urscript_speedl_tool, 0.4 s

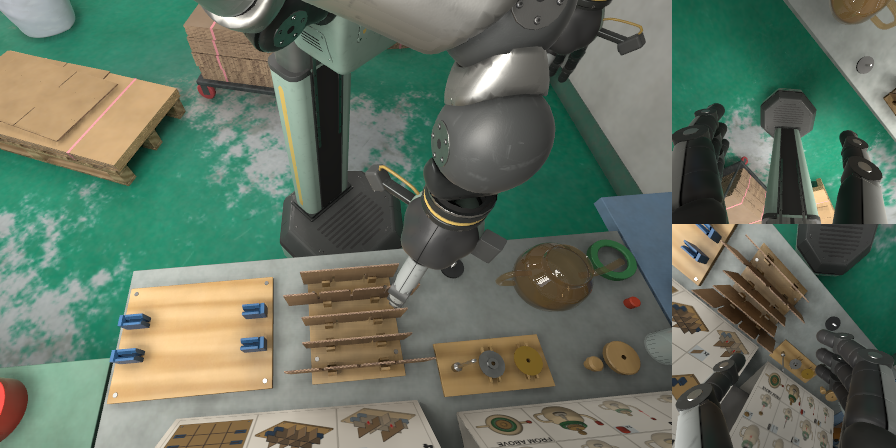R 106 409 167, 0 100 0, 60 0 80, 82, tips 0 -55 145, 23 45 147, 0 45 147, -23 45 147. L 345 404 500, 0 100 0, -71 0 -70, 126, tips 0 76 145, 23 -74 147, 0 -74 147, -23 -74 147. Base. Camera 673, -1 87 49, 100 1 0

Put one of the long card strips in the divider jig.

speedl(in_tool([0.045, -0.015, 0.041, -0.01, 0.00, -0.29]), a=5) # right
rq_move(153) # right
set_thumb([0.000, 0.027, 0.001]) # right
set_index([0.000, -0.034, 0.000]) # right
set_middle([0.000, -0.034, 0.000]) # right
set_ring([0.000, -0.034, 0.000]) # right
speedl(in_tool([0.000, 0.000, 0.000, 0.00, 0.00, 0.00]), a=5) # left
rq_move(0) # left
set_thumb([0.000, 0.000, 0.000]) # left
set_index([0.000, 0.000, 0.000]) # left
set_middle([0.000, 0.000, 0.000]) # left
set_ring([0.000, 0.000, 0.000]) # left
set_base([0.000, 0.000, 0.000])
